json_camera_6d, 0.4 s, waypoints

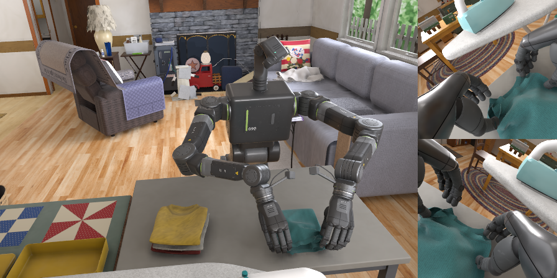R 232 319 1000, 26 87 41, 14 38 -91, 40, tips 15 19 124, 21 74 126, 4 74 125, -13 75 121, -28 77 109. L 352 304 985, -21 87 44, 24 -39 89, 41, tips 15 -19 125, 21 -75 125, 4 -74 125, -13 -74 122, -27 -77 109. Base. Camera 1547, -4 -90 -42
{"right": {"position": [0.232, 0.319, 1.000], "rotation": [0.954, -0.299, 0.023, 0.142, 0.383, -0.913], "gripper": 0.040, "thumb": [0.015, 0.019, 0.124], "index": [0.021, 0.074, 0.126], "middle": [0.004, 0.074, 0.125], "ring": [-0.013, 0.075, 0.121], "little": [-0.028, 0.077, 0.109]}, "left": {"position": [0.352, 0.304, 0.985], "rotation": [-0.948, -0.293, 0.123, 0.236, -0.388, 0.891], "gripper": 0.041, "thumb": [0.015, -0.019, 0.125], "index": [0.021, -0.075, 0.125], "middle": [0.004, -0.074, 0.125], "ring": [-0.013, -0.074, 0.122], "little": [-0.027, -0.077, 0.109]}, "base": [0.000, 0.000, 0.000]}

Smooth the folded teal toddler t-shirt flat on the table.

{"right": {"position": [0.232, 0.319, 1.007], "rotation": [0.955, -0.296, 0.027, 0.141, 0.372, -0.917], "gripper": 0.041, "thumb": [0.015, 0.019, 0.124], "index": [0.021, 0.075, 0.125], "middle": [0.004, 0.074, 0.125], "ring": [-0.013, 0.074, 0.122], "little": [-0.027, 0.077, 0.109]}, "left": {"position": [0.349, 0.287, 0.997], "rotation": [-0.954, -0.272, 0.130, 0.234, -0.396, 0.888], "gripper": 0.040, "thumb": [0.015, -0.019, 0.125], "index": [0.021, -0.075, 0.125], "middle": [0.004, -0.074, 0.125], "ring": [-0.014, -0.074, 0.122], "little": [-0.027, -0.077, 0.109]}, "base": [0.000, 0.000, 0.000]}
